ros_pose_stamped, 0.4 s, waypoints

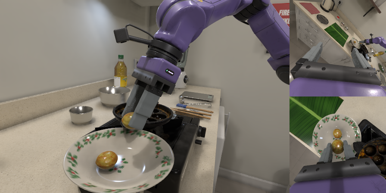R 665 -194 187, 42 2 -91, 5 -100 0, 37. L 435 424 362, 77 -50 -41, -32 -85 42, 94. Camera 763 110 319, -35 -90 -26, -93 35 5
right_pose: {position: {x: 0.6646, y: -0.1936, z: 0.1868}, orientation: {x: -0.976, y: -0.022, z: -0.216, w: 0.005}}
right_gripper: {position: 0.0366}
left_pose: {position: {x: 0.4347, y: 0.4240, z: 0.3620}, orientation: {x: 0.838, y: -0.040, z: 0.471, w: 0.273}}
left_gripper: {position: 0.0940}

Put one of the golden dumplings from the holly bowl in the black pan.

right_pose: {position: {x: 0.6563, y: -0.2439, z: 0.1868}, orientation: {x: -0.975, y: 0.058, z: -0.216, w: -0.013}}
right_gripper: {position: 0.0353}
left_pose: {position: {x: 0.4342, y: 0.4239, z: 0.3623}, orientation: {x: 0.838, y: -0.040, z: 0.471, w: 0.274}}
